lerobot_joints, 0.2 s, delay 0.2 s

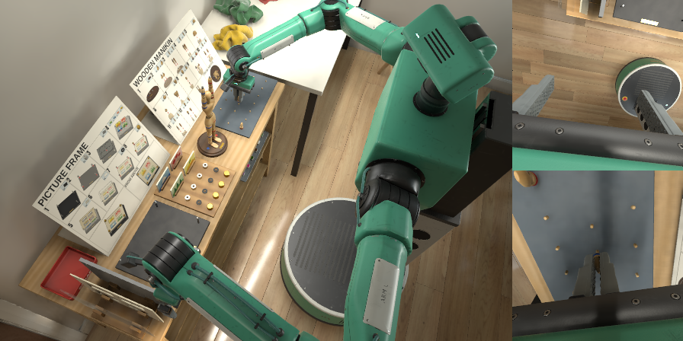R joints 72 39 -91 86 -104 76 139, 635 -233 49, 0 0 -100, 100 -2 0, 7. L joints 12 103 -4 106 105 -94 15, 437 564 365, 0 0 -100, 0 -100 0, 110. Torso joints 651. Base. Camera 245 717 1252, 15 -48 -86, -93 -36 4
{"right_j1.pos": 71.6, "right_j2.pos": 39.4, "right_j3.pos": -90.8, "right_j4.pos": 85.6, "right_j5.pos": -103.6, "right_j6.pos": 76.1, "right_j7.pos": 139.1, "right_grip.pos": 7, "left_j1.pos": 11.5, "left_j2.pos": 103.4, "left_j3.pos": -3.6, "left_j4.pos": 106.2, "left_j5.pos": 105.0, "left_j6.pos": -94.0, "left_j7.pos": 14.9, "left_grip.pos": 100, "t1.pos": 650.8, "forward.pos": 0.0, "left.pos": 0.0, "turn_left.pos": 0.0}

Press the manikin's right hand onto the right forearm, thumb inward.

{"right_j1.pos": 77.7, "right_j2.pos": 40.6, "right_j3.pos": -87.5, "right_j4.pos": 90.3, "right_j5.pos": -99.4, "right_j6.pos": 84.1, "right_j7.pos": 141.0, "right_grip.pos": 0, "left_j1.pos": 11.5, "left_j2.pos": 103.4, "left_j3.pos": -3.6, "left_j4.pos": 106.2, "left_j5.pos": 105.0, "left_j6.pos": -94.0, "left_j7.pos": 14.9, "left_grip.pos": 100, "t1.pos": 650.8, "forward.pos": -0.1, "left.pos": 0.2, "turn_left.pos": 0.0}
